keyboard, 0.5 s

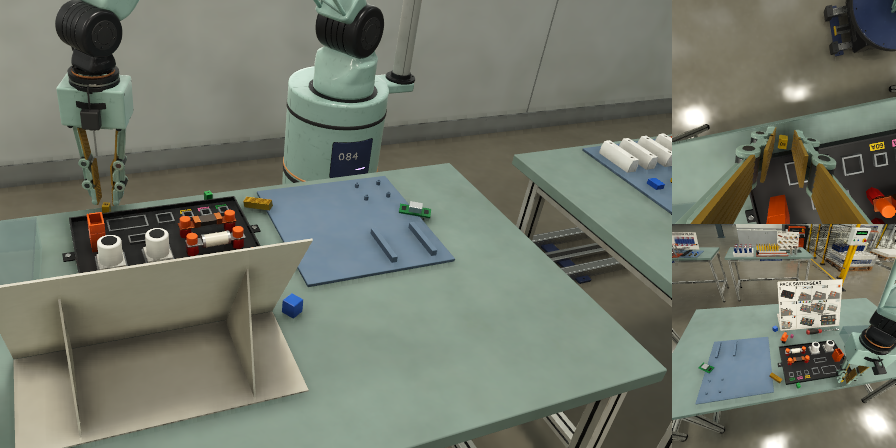R -396 768 1190, 0 100 0, 100 0 5, 28. Base. Camera 1617, 5 56 83, 100 -10 0

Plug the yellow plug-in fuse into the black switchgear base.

> f13
